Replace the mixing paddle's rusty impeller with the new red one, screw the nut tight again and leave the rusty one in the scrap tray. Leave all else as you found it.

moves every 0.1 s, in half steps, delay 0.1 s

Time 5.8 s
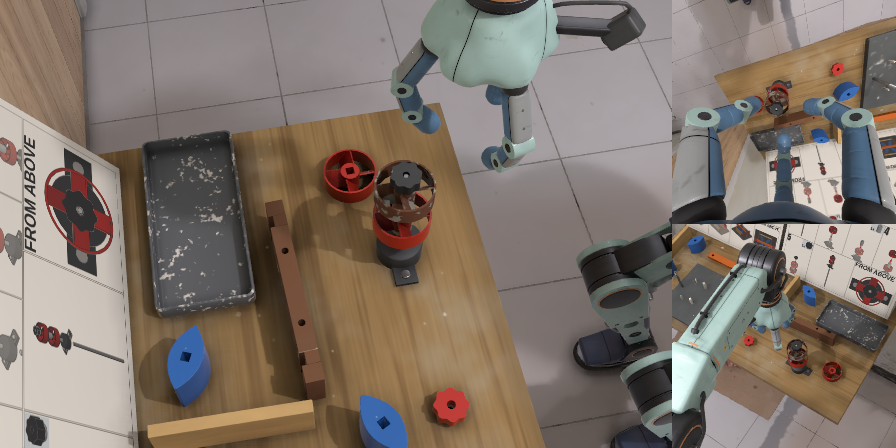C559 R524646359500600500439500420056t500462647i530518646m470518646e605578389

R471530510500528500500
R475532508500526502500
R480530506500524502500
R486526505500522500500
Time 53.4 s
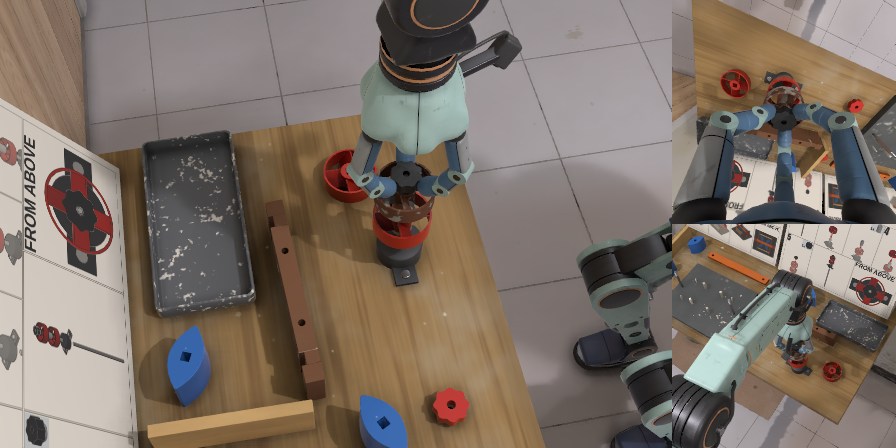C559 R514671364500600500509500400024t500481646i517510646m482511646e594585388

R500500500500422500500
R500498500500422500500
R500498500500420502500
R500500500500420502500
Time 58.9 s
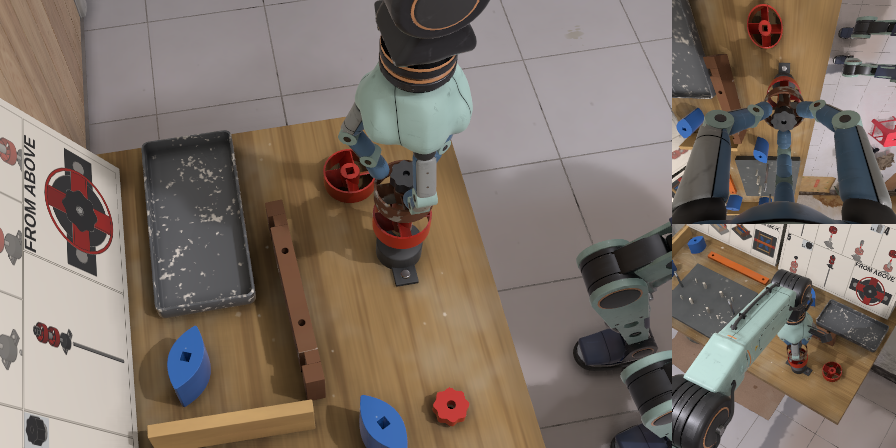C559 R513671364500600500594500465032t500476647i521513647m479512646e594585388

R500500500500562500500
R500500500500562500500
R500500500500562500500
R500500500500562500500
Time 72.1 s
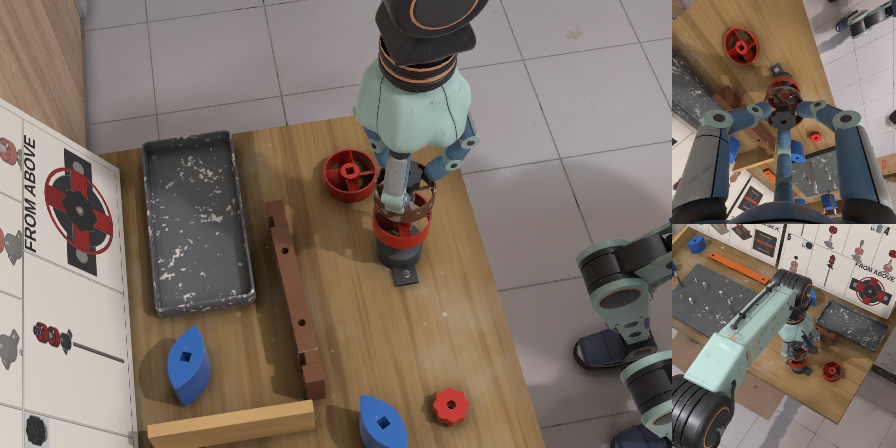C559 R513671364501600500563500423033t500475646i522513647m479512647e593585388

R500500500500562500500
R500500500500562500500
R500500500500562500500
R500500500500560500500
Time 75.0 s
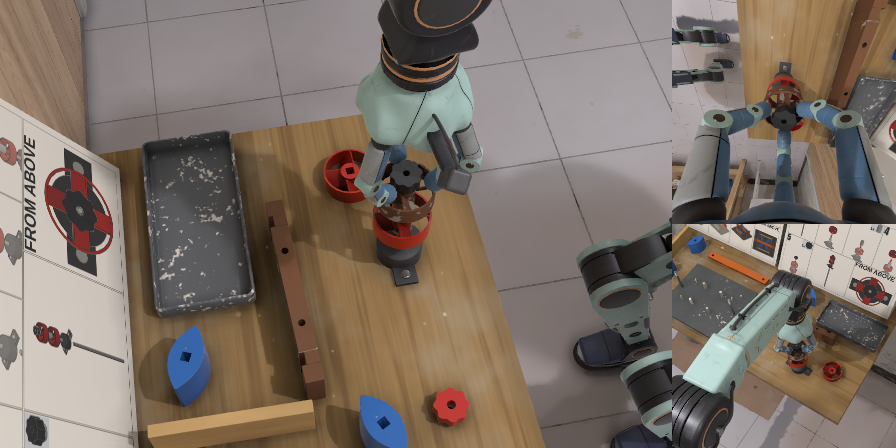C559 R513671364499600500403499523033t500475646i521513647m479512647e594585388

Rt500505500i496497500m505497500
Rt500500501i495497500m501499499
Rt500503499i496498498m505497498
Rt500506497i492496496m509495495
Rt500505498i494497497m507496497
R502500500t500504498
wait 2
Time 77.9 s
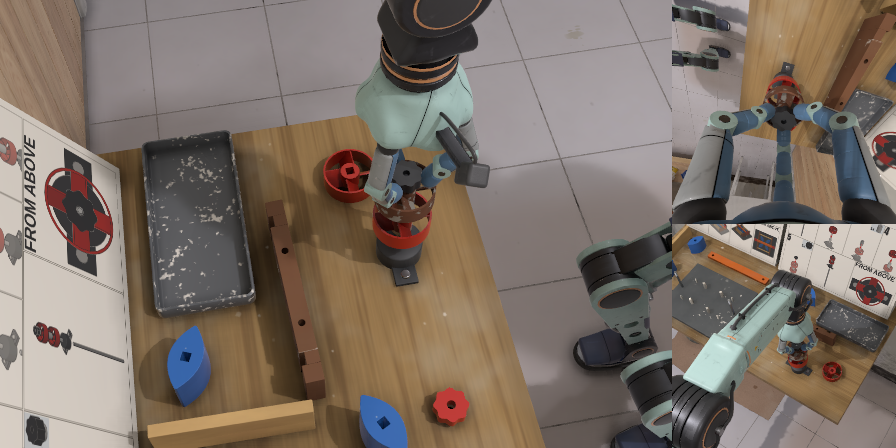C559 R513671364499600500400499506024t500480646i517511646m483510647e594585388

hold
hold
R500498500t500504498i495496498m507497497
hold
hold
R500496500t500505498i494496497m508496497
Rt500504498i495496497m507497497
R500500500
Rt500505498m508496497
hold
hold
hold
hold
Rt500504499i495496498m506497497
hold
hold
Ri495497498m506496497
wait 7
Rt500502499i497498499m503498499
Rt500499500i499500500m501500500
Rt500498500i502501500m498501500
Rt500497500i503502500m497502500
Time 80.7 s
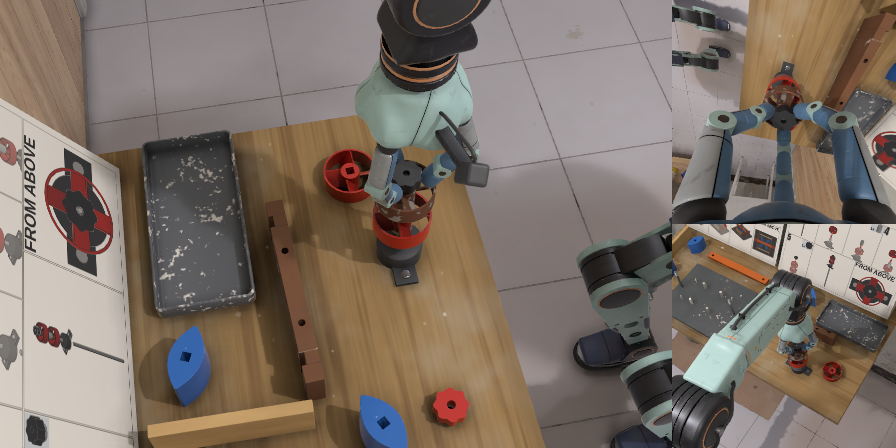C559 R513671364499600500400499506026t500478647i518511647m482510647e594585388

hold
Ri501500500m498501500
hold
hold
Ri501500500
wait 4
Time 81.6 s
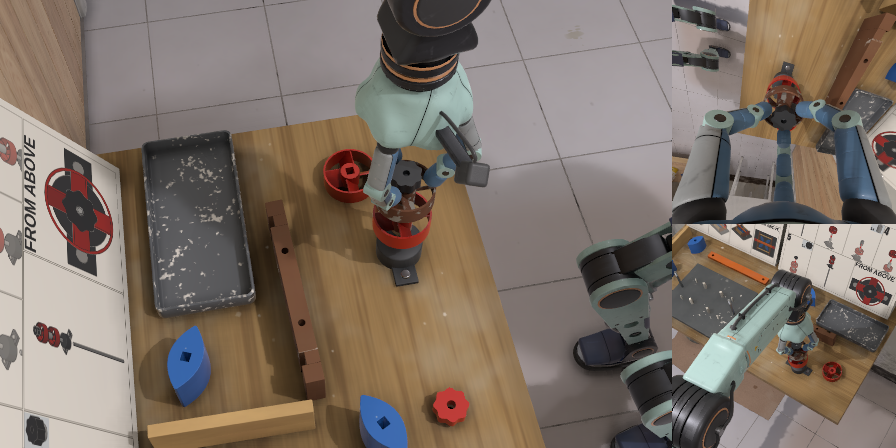C559 R513671364499600500400499506032t500476647i521512647m479512647e594585388

hold
R500502498500516500500t500496500i503502500m497502500
R500504498500534498500
R502504498500552498500
R502502500500566500500
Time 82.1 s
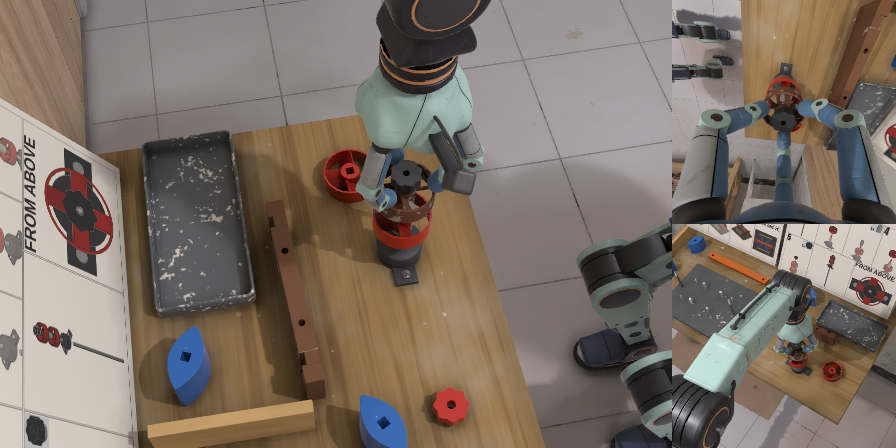C559 R513672363500600500403500523038t500472647i524514647m477513647e594585387

R500500500500578500500
R500500500500586500500
R500500500500588500500
R500498500500590500500
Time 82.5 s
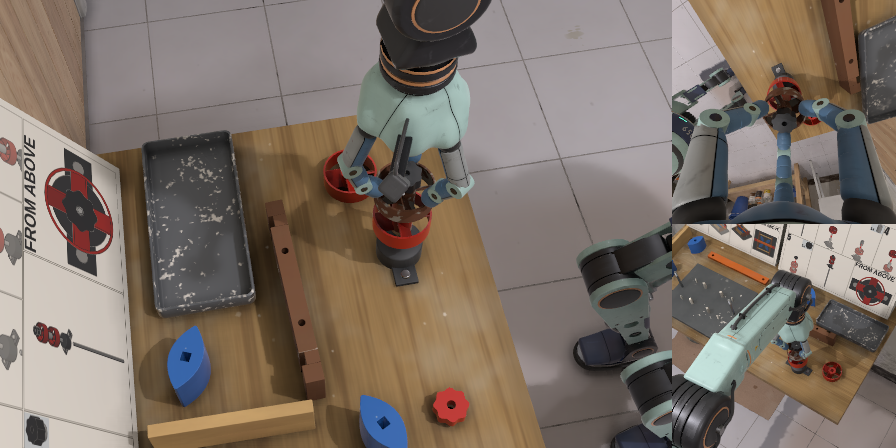C559 R513672363500600500433500574040t500472647i524514647m476514647e593585387

R500498500500590500500
R500500500500590500500
R500500500500588500500
R500500500500588500500
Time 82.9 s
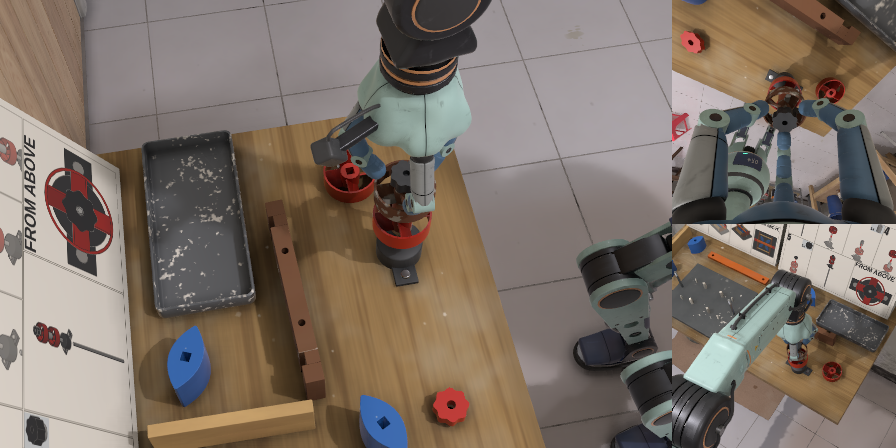C559 R513672363500600500493500600040t500472647i524514647m476514647e594585387

R500500500500588500500
R500500500500588500500
R498500500500582500500
R498500500500574500500
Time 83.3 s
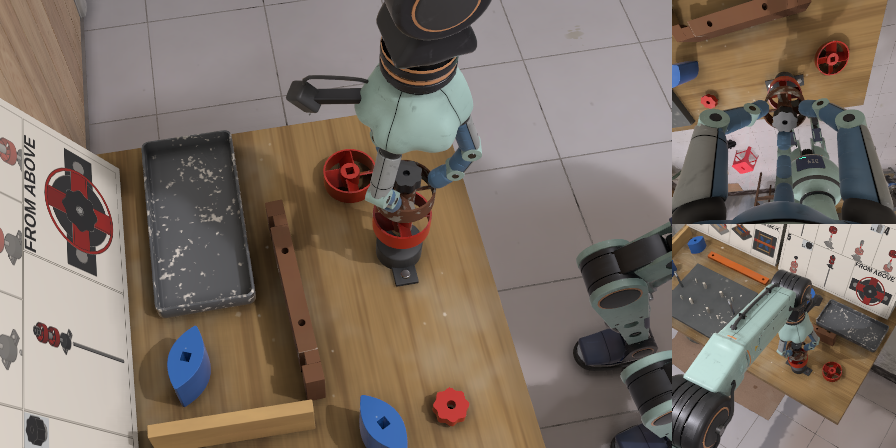C559 R513672364500600500556500583040t500472647i524514647m476514647e594585388

R500500500500560500500
R500500500500542500500
R500500500500522500500
hold
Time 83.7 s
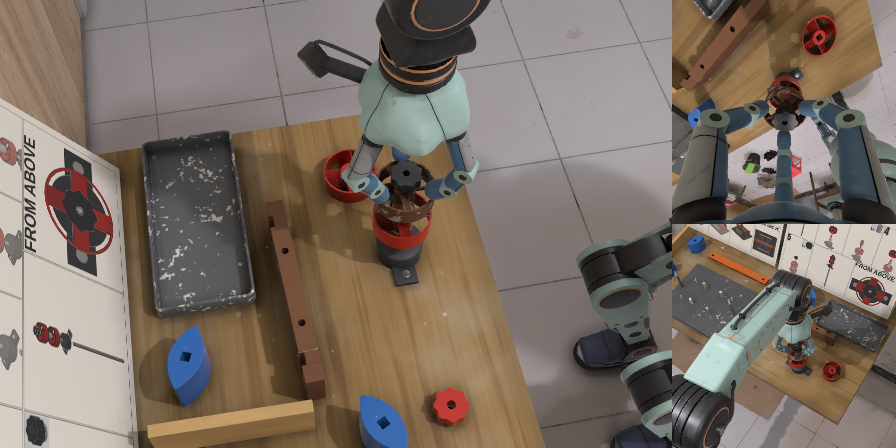C559 R513672364500600500583500555040t500472647i524514647m476514647e593585388

hold
Rt500505500i495497500m505497500
hold
Rt500505500m505497500
Rt500505500i495497500m506497500
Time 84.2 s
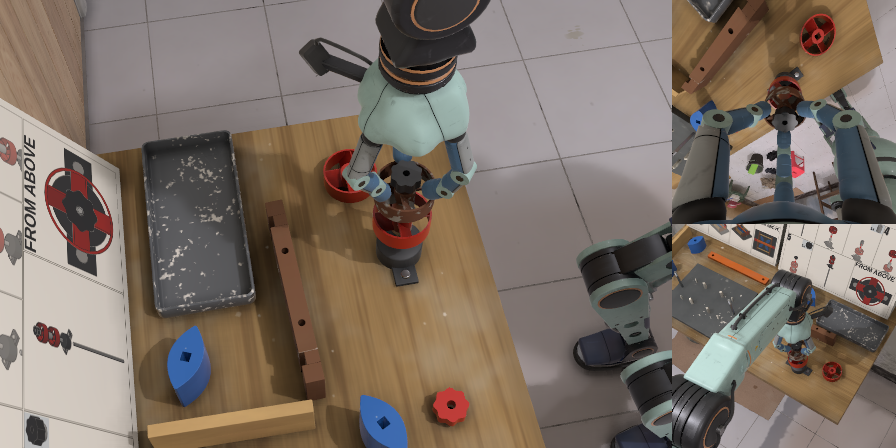C559 R513672364500600500584500554032t500475647i521512647m479512647e593585388

Rt500505500i495497500m506497499
Rt500505500i499500500m501499499
Rt500501500i497499499m504498499
Rt500506497i490494495m512493495
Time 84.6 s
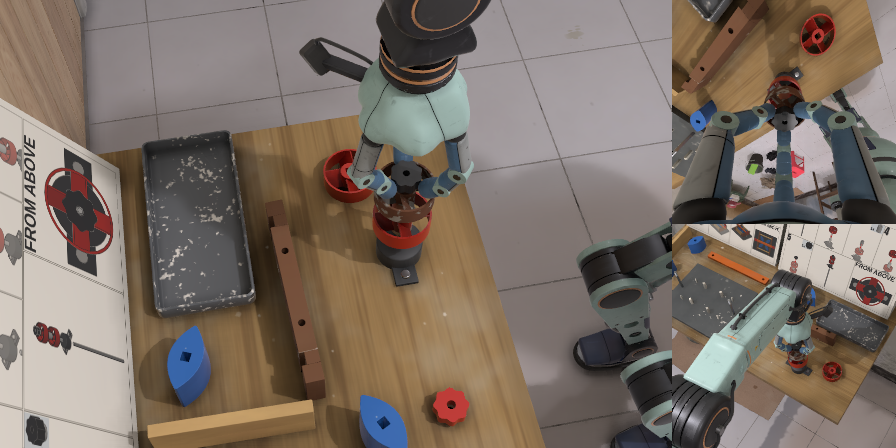C559 R513672364500600500584500554026t500480647i519511647m481511648e594585388

Rt500512494i482489491m519489490
Rt500516492i478487487m524487486
R500500500500498500500
R500500500500484500500
R500500500500468500500
R500500500500448500500m523489487
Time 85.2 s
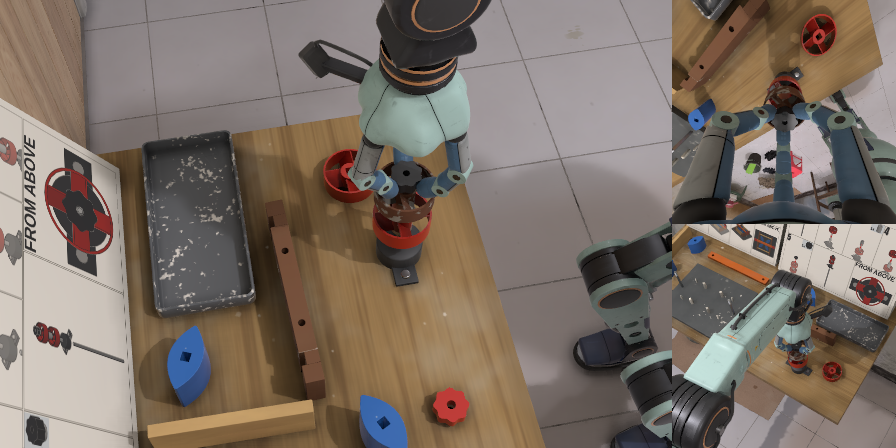C559 R513672364500600500581500558022t500482646i518510647m483509647e594585387

R500500500500430500500
R500500500500414500500
R500500500500400500500
R500500500500392500500
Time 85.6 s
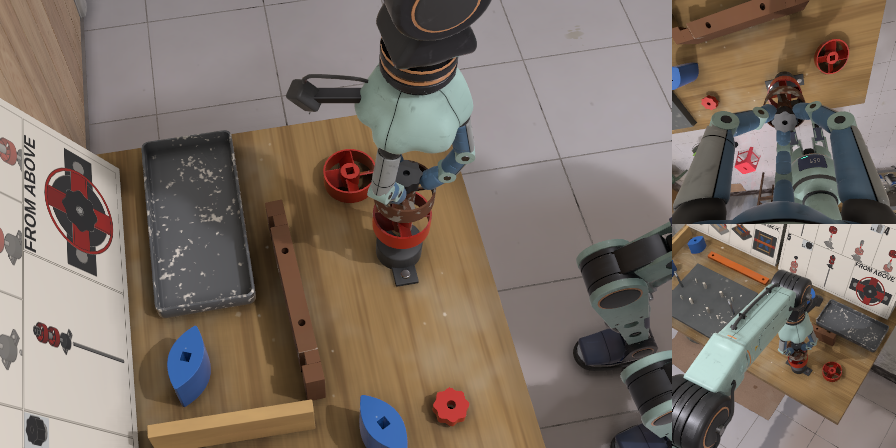C559 R513672364500600500543500590022t500482646i518510647m483509647e593585387

R500498500500390500500
R500498500500392500500
R498500498500392500500
R498500498500390500500
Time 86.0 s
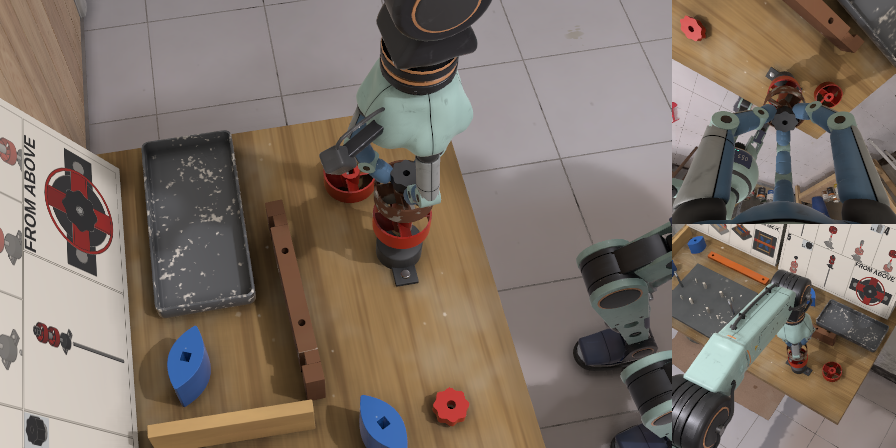C559 R513672364500600500464500593022t500482646i518510647m483509647e594585387

R498500500500390500500
R500500498498390500500m524490487
R500500498498390500500
R500500498500390500500
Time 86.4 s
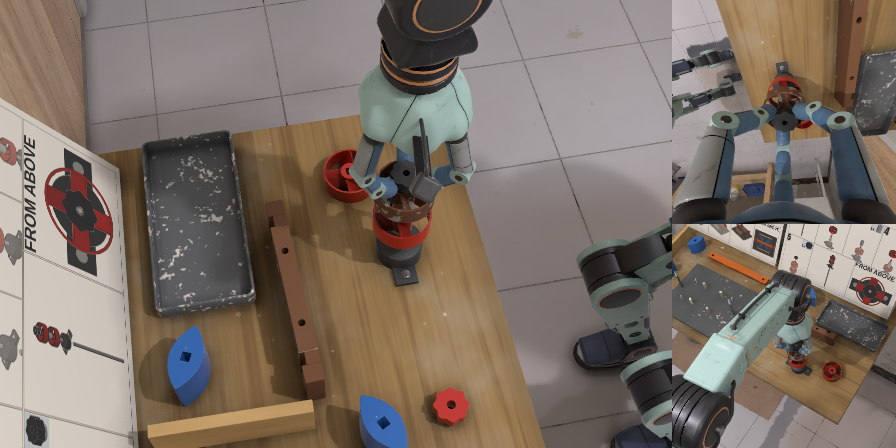C559 R514672364500600500407500538022t500482646i517510647m483509647e594585387

R500498498500392500500
R500500498500392500500
R500500498500390500500
R500498496500392500500
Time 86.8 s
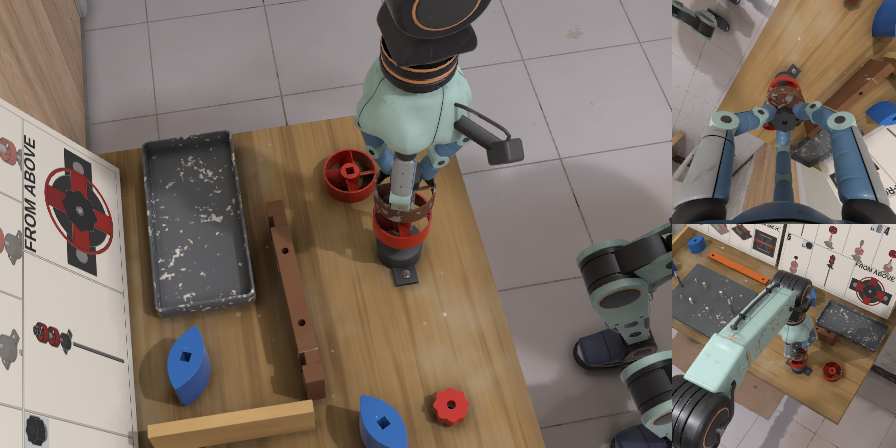C559 R513672364500600500409500457022t500482646i517510647m483509647e594585388

R500498496500392500500m524491487
R500498496500390500500
R502498496500390500500
R502498498500390500500
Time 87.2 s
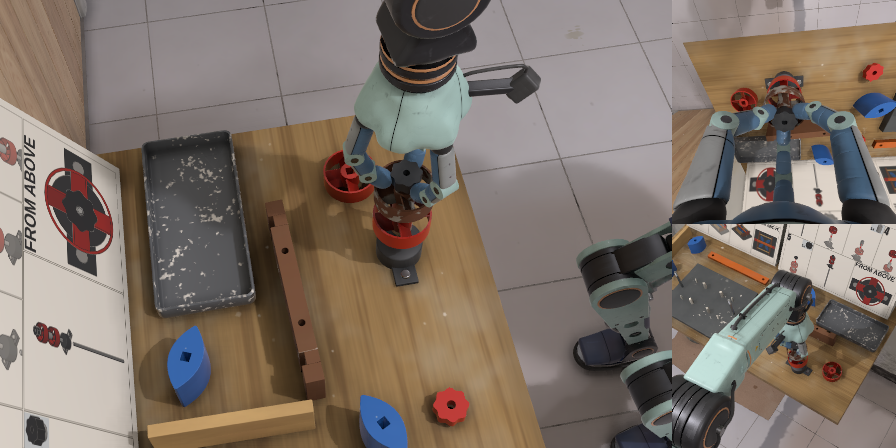C559 R513672364500600500469500405022t500481646i518510647m483509647e594585388

R502498498500392500500
R502498498500390500500
R502498498500390500500
R502498498500390500500
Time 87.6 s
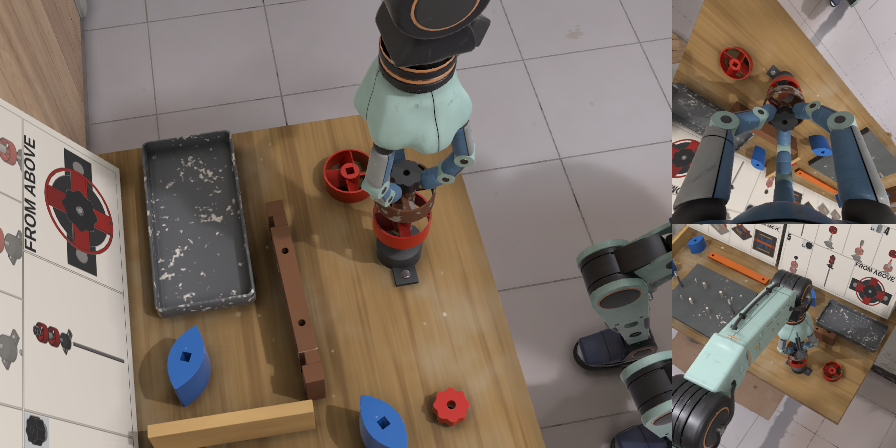C559 R513672364500600500548500412022t500481646i518510647m483509647e594585388

R502498498500394500500
R502498498500406500500
R502498500500420500500
R502498500500440500500
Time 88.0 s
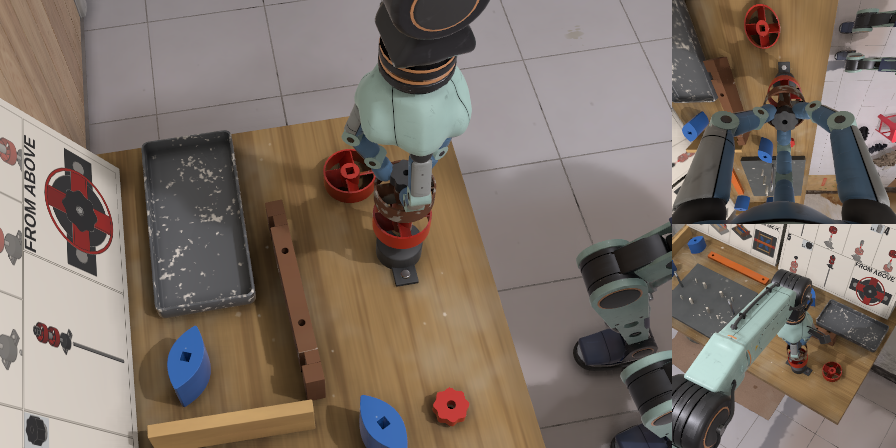C559 R513671364500600500596500471022t500482646i518509647m484509647e593585387

R502496500500458500500
R500496500500478500500
hold
Rt500513494i481490490m520493490
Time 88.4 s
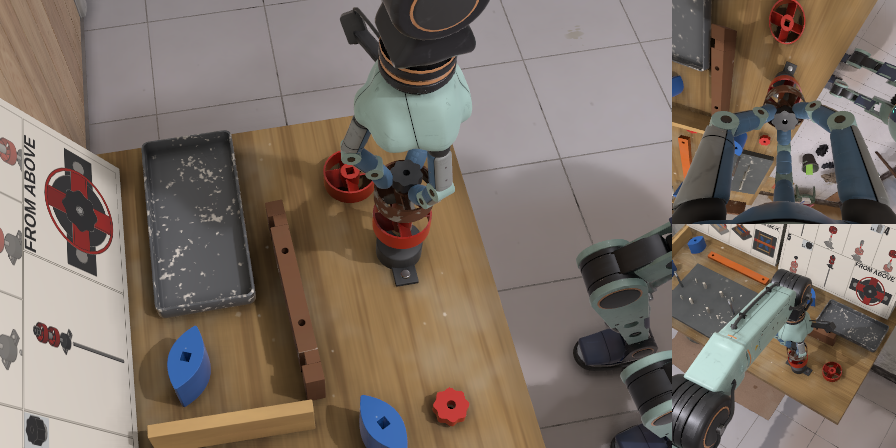C559 R513671364500600500600500505022t500482646i518509647m484510647e593585387

R500498500500500500500t500510495i484492492m517495492
Rt500508496i488494494m513496494
Rt500503499i495498498m504498498
Rt500499500i501500500m499500500
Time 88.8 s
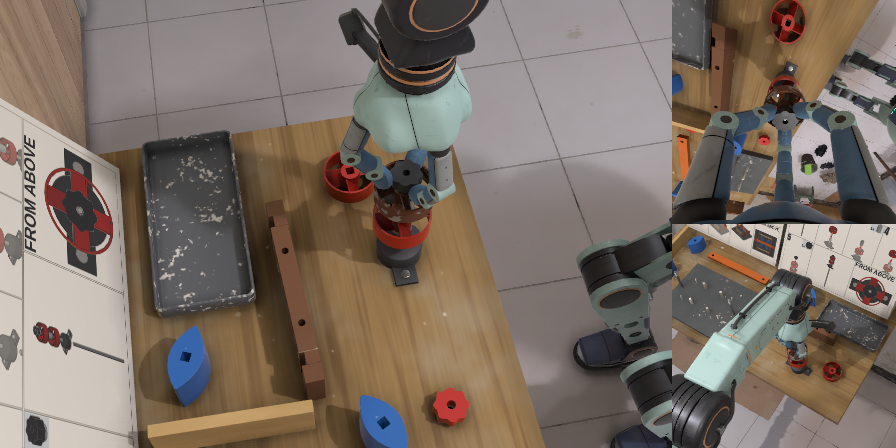C559 R513671363500600500600500505024t500481646i519510647m483511647e593586387

Rt500497500i502501500m497501500
Rt500495500i504502500m496502500
Rt500491500i506504499m492504499
Rt500494500i504503499m494503499
Ri501502500m497502500
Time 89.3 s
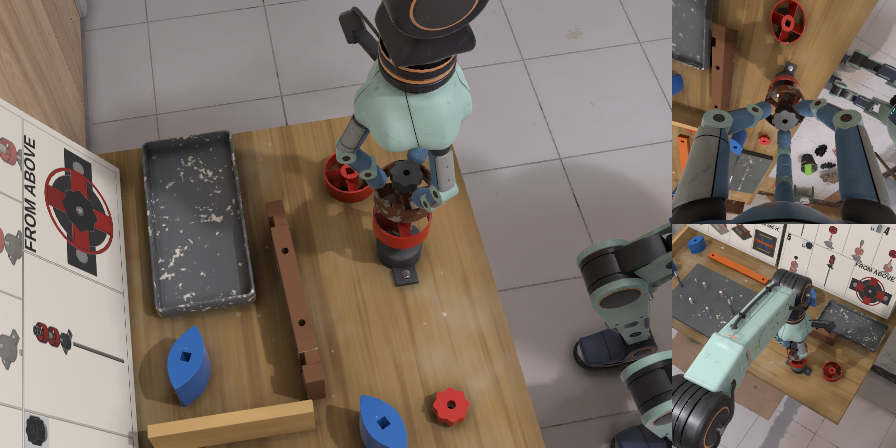C559 R513671364500600500600500505037t500473646i524513647m477513647e593585387

R500500500500502500500
R502500500500516500500
R502502500500532500500
R500502500500550500500
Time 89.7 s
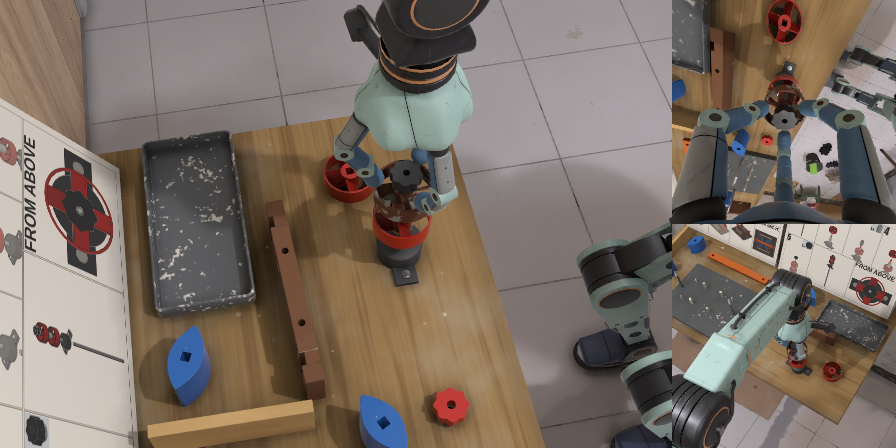C559 R513671364500600500600500497040t500472646i524514647m475515647e593585387

R500500500500568500500
R500500500500588500500
R500500500500602500500
R500500500500608500500
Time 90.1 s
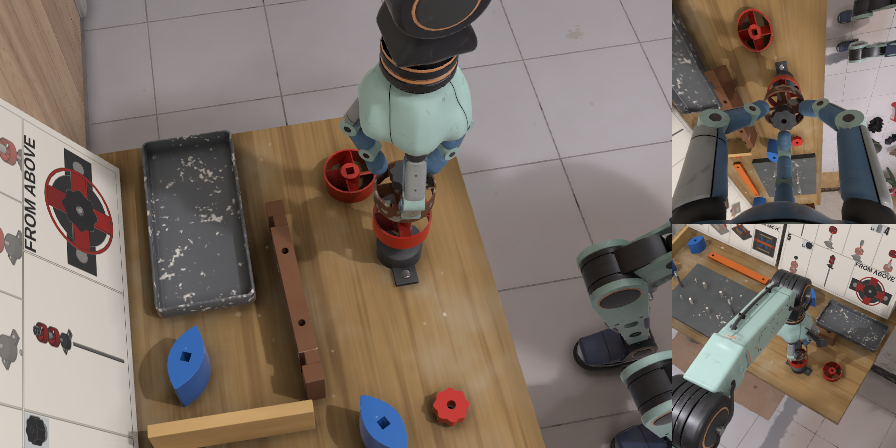C559 R513671364500600500582500443040t500472646i524514647m475515647e594585387

R502500500500608500500
R502500500500608500500
R500500500500610498500
R498500502500610498500
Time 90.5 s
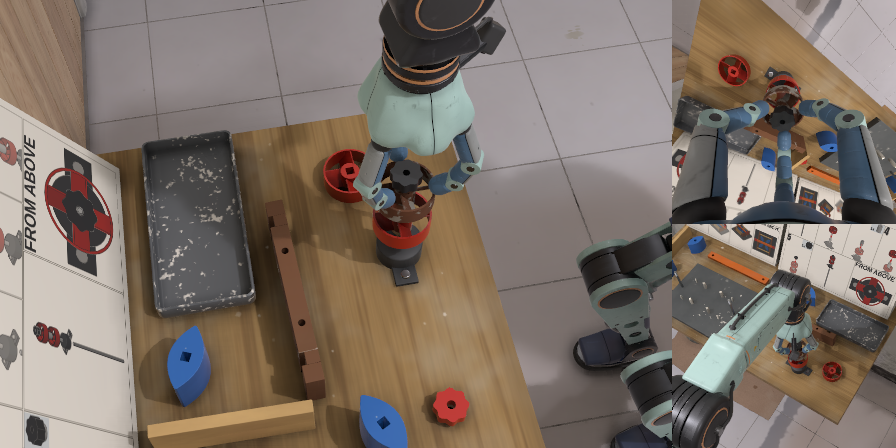C559 R514671363500600500516500401040t500472646i524514647m475515647e594585388

R498502502500610500500
R500500500500610500500
R502500500500608500500
R500500500500608500500
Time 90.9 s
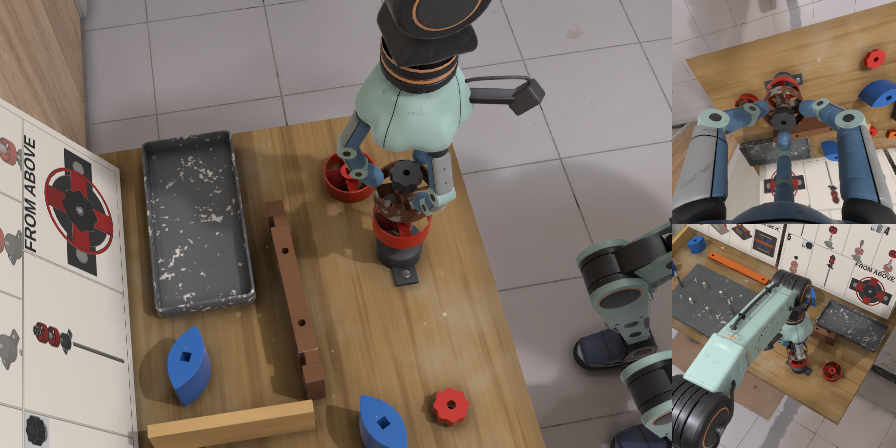C559 R513671364500600500438500421040t500472646i524514647m475515647e594585388

R500500500500610500500
R500500500500610500500
R500500500500610500500
R500500500500608500500
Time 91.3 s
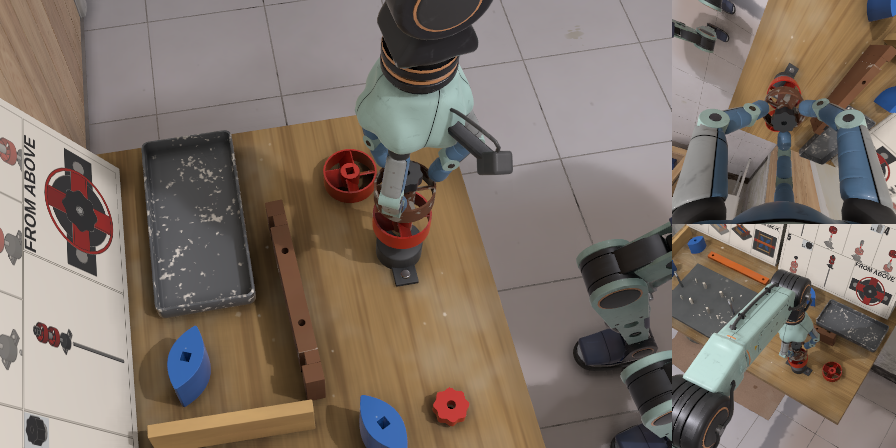C559 R513671364500600500400500491040t500472646i524514647m475515647e594585387

R500500500500610500500
R500500500500608500500
R500500500500610500500
R500500500500610500500
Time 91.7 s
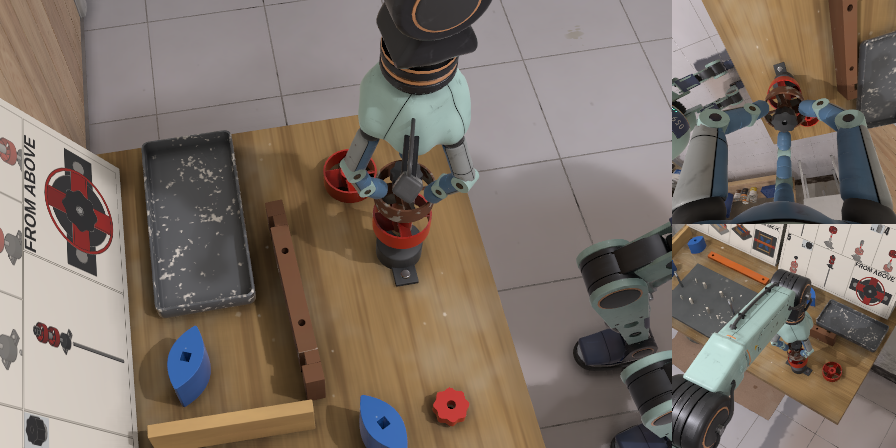C559 R513671364500600500426500567040t500472646i524514647m475515647e594585387

R500500500500608500500
R500500500500610500500
R500500500500610502500
R500500500500610502500
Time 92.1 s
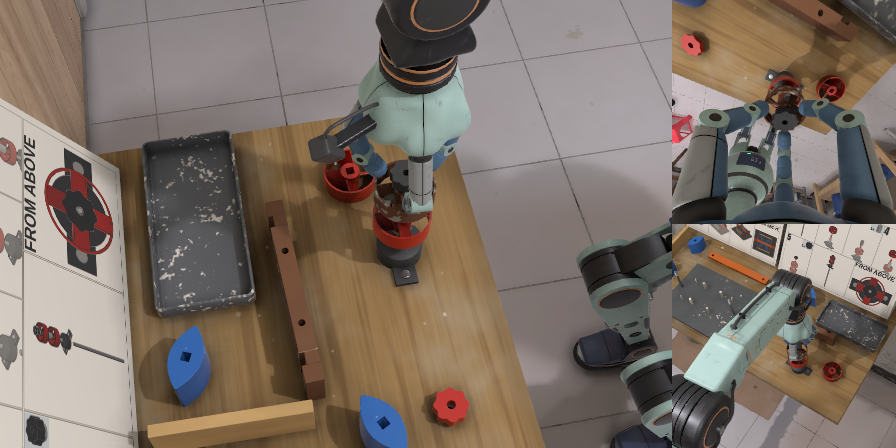C559 R513671364500600500499500600040t500472646i524514647m475515647e593585387

R500498500500606500500
R500500500500594500500
R500500500500578500500
R500500500500560500500
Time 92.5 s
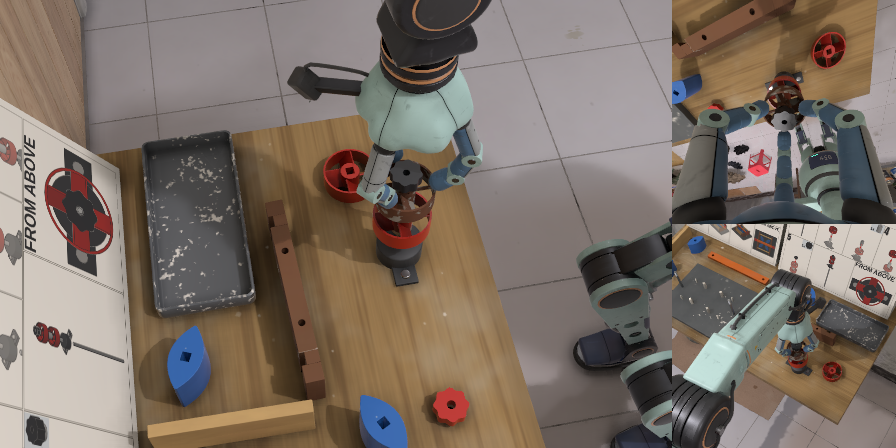C559 R513671364500600500567500574040t500472646i524514647m475515647e594585387

R500500500500542500500
R500500500500522500500
hold
hold
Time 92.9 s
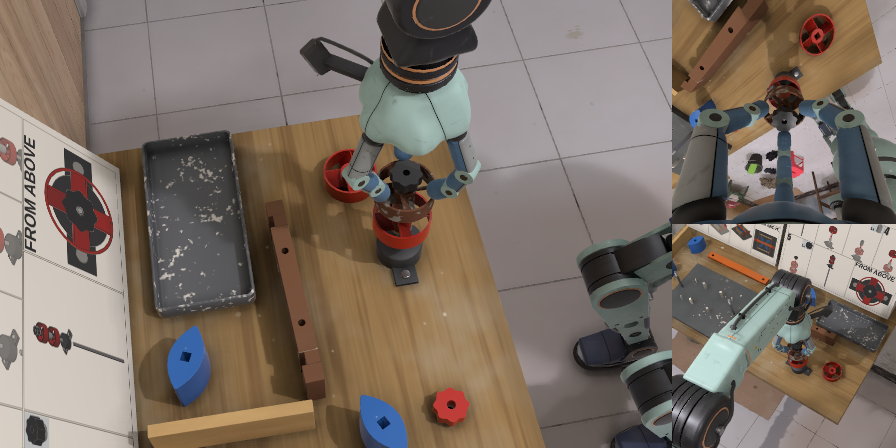C559 R513671364500600500584500554040t500472646i524514647m475515647e594585388

R500500500500500500500t500504500i495497499m505497499
hold
Rt500504500i495497500m505497500
Rt500504500i496498500m504497500
Rt500504500i496498500m504497500
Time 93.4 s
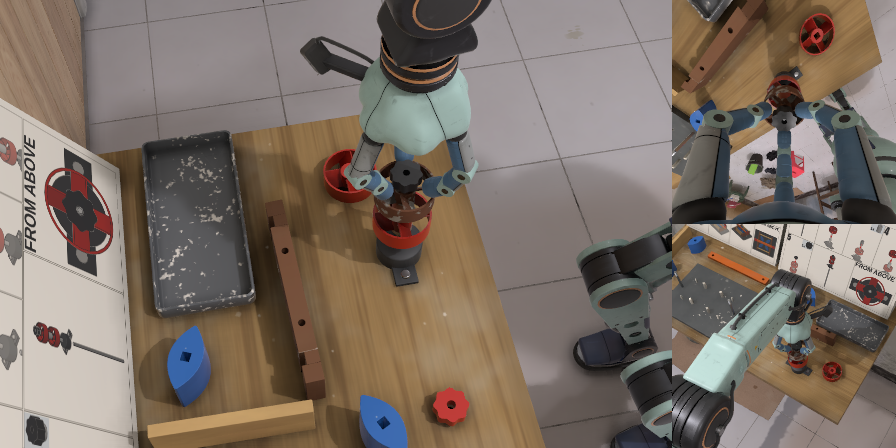C559 R513671364500600500584500554030t500476646i520511646m480512646e594585388

Rt500504500i499500500m505497500
R500500498500498500500t500501500i499499500m501500500
R500500498500484500500t500506497i491495496m508496496
R500502500500468500500t500511495i485491492m514492492
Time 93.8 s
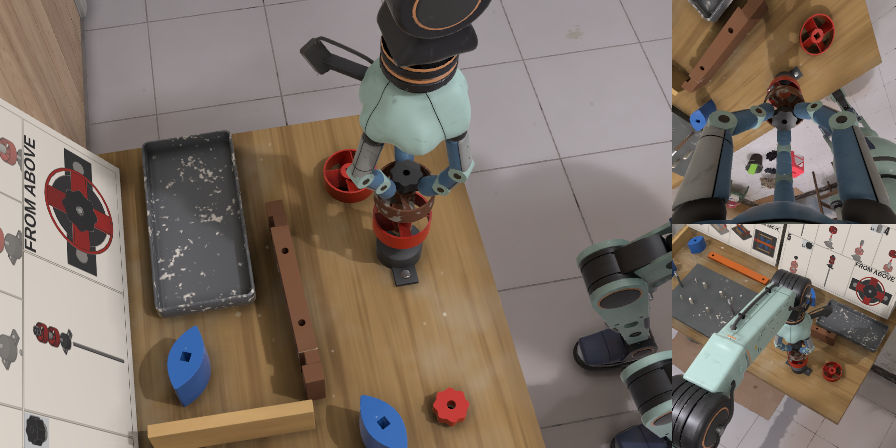C559 R513671364500600500584500555026t500478647i519511647m483510647e594585388

R500500500500448500500t500511495i484490492m514492492
R500500500500432500500
R500500500500414500500i486490493m514494493
R500498500500398500500i486489492m515494492
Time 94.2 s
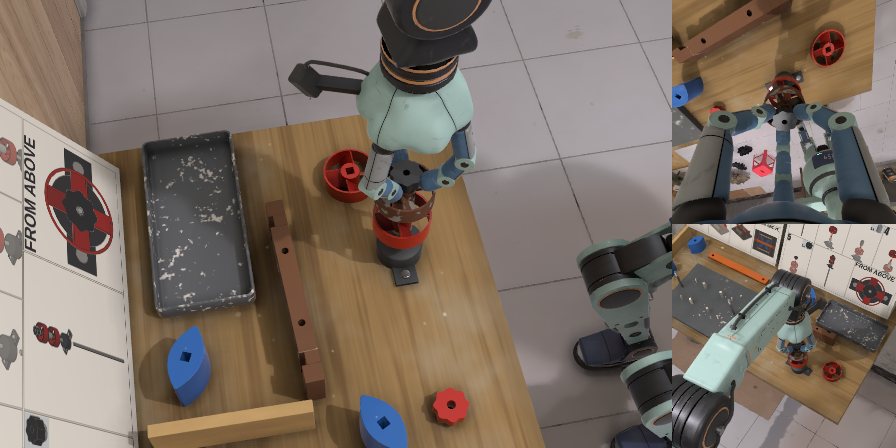C559 R513671364500600500559500581023t500480646i517511646m483508646e594585387

R500498500500392500500t500512495i484488491m518493491
R498500500500392500500t500514494i482487489m520492489
R498500498500390500500t500514493i481486488
R498500498500392500500
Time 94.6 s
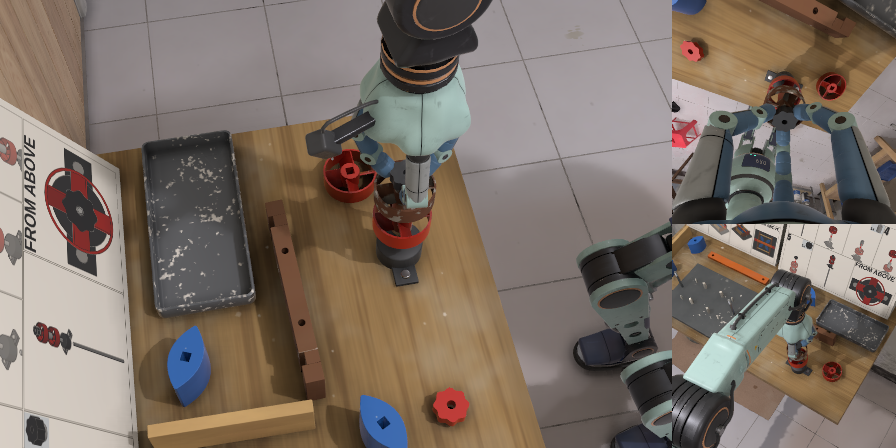C559 R513671364500600500484500599022t500481646i517511646m483508646e594585387

R498500498500390500500m521492488
R498498498500390500500
R498498498500390500500
R498500498500390500500
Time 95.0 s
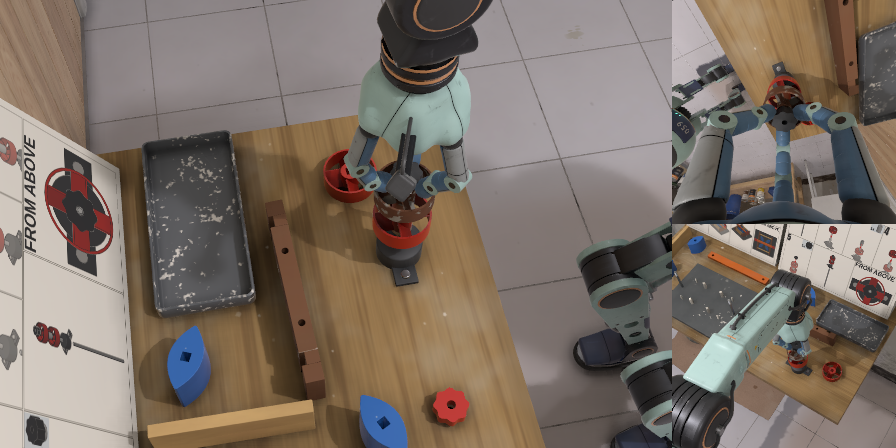C559 R513671364500600500417500556022t500481646i516511646m483508646e594585387

R500500498500390500500
R500498498500392500500
R500498498500392498500
R500498498500392498500i482485489m521493489
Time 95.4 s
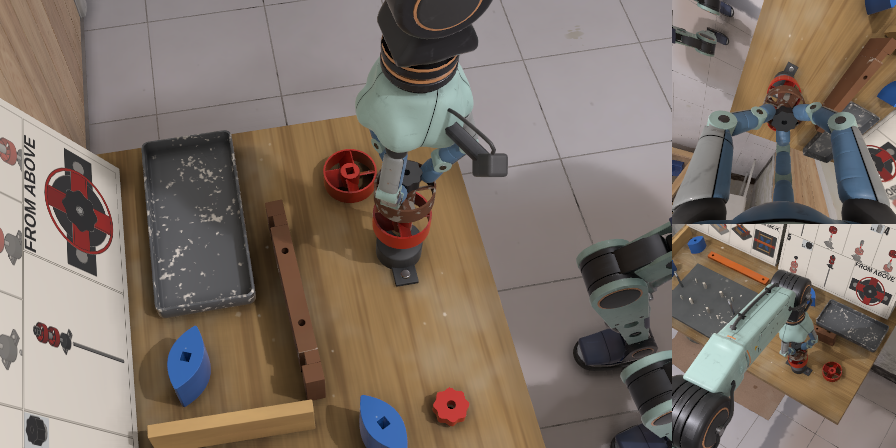C559 R513671364500600500403500477022t500480646i516511646m483508646e594585388

R500498498500390500500
R502498498500390500500
R502498498500390500500
R502498498500390500500
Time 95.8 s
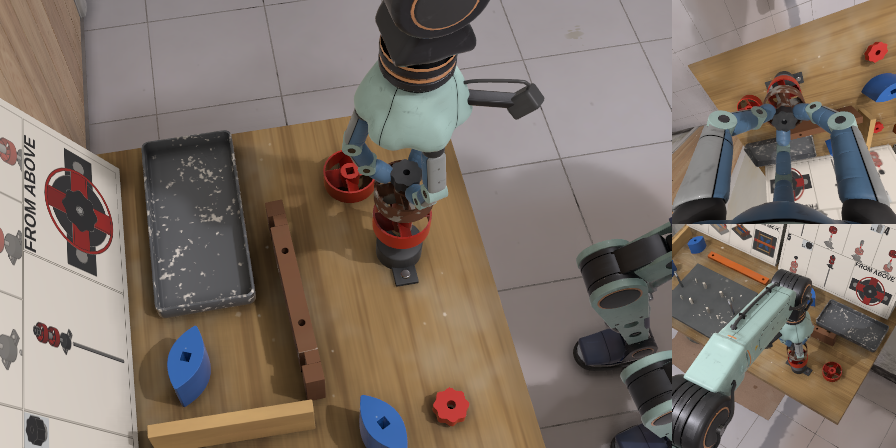C559 R513671364500600500450500413022t500480646i517510646m484508646e594585387

R502498498500392500500i482486488m521494489
R502498498500392500500
R502498498500390500500
R502498500500390500500
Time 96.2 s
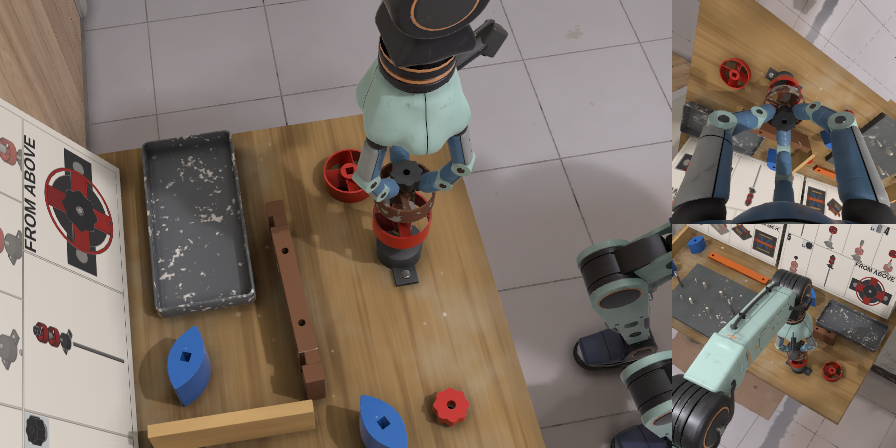C559 R513671364500600500530500405022t500480646i517510646m484509646e594585387

R502498500500390500500
R500498500500394500500
R502498500500404500500
R502498500500422500500i479488488m518492490
